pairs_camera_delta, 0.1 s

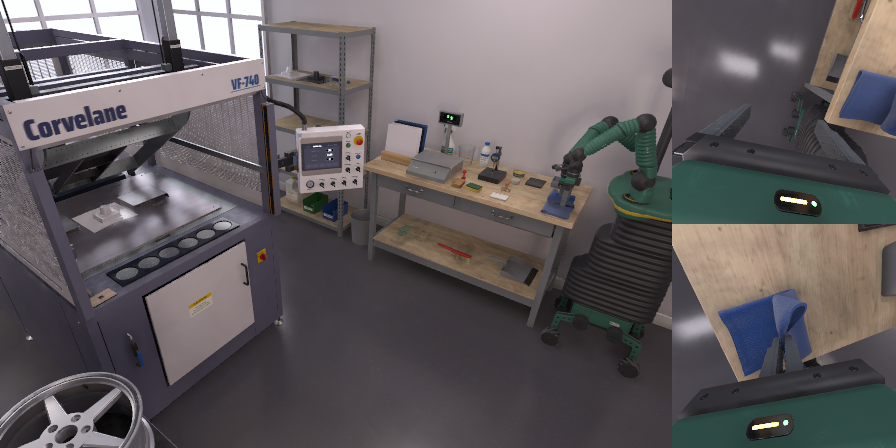R 1386 -181 2652, 15 73 66, 60 -60 53, 7. L 1252 -131 2359, 0 86 51, 59 -41 70, 110. Base. Camera 1276, 0 -87 -50

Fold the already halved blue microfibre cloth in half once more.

R: position x=-19 y=+28 z=-13 rotation rx=+2.0 ry=+0.1 rz=-1.2 grip=-2 | L: position x=+0 y=+0 z=+0 | base forward=+0 left=+0 turn_left=+0.0
